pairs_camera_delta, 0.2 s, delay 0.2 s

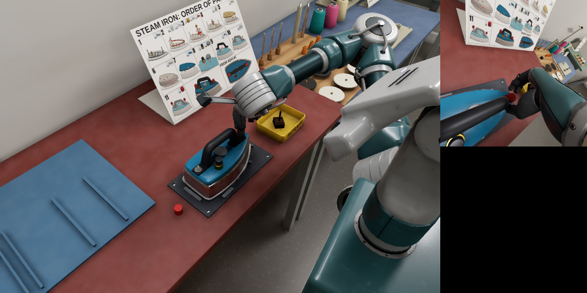R 54 -44 872, 0 69 72, 1 -72 69, 30, tips 14 23 125, 24 67 126, 7 69 125, -10 41 59, -22 41 54. Base. Camera 707, 0 -69 -72

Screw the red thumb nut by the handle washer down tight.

position x=+0 y=+0 z=+1 rotation rx=-0.1 ry=-5.6 rz=-5.6 grip=+1 thumb thumb_x=+1 thumb_y=-1 thumb_z=+0 index index_x=+0 index_y=+0 index_z=+0 middle middle_x=+0 middle_y=+0 middle_z=+0 ring ring_x=+0 ring_y=-1 ring_z=+5 little little_x=+1 little_y=-1 little_z=+5 | base forward=+0 left=+0 turn_left=+0.0
